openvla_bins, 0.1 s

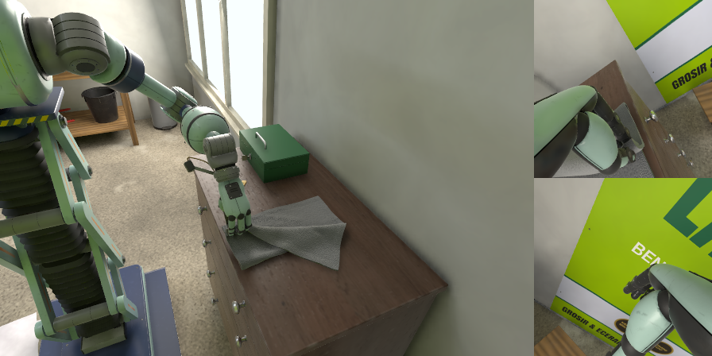R -378 -89 295, -2 82 57, 39 53 -75, 96, tips 15 -12 123, 21 106 124, 4 106 125, -13 107 122. L -87 138 789, -2 81 58, -45 -52 72, 0, tips 15 -31 124, 21 -47 124, 4 -46 125, -12 -47 122. Camera 609, 2 -82 -57

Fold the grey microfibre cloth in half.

128 128 128 128 128 128 255 128 128 128 128 128 128 128 128 128 128 128 128 127 129 131 128 128 128 0 128 128 128 128 128 128 128 128 128 128 128 128
